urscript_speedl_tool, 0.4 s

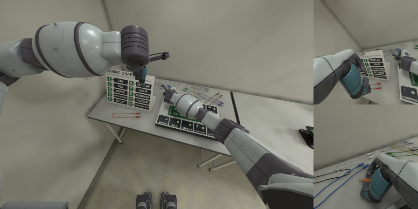R 100 741 767, -41 75 51, 78 0 62, 9, tips 25 38 133, 26 79 135, 9 55 93. L -83 353 432, 0 100 0, 34 0 -94, 9, tips 24 -37 133, 26 -80 135, 8 -54 93. Base. Head 0 51. Camera 740, 0 77 63, 100 0 0

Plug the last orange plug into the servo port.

speedl(in_tool([0.000, 0.000, 0.000, 0.00, 0.00, 0.00]), a=5) # right
rq_move(252) # right
set_thumb([0.007, 0.013, -0.003]) # right
set_index([0.002, -0.017, -0.002]) # right
set_middle([0.000, 0.000, 0.000]) # right
speedl(in_tool([0.000, 0.000, 0.000, 0.00, 0.00, 0.00]), a=5) # left
rq_move(234) # left
set_thumb([0.000, 0.000, 0.000]) # left
set_index([0.000, 0.000, 0.000]) # left
set_middle([0.000, 0.000, 0.000]) # left
set_base([0.000, 0.000, 0.000])
set_head([0.00, 0.00])
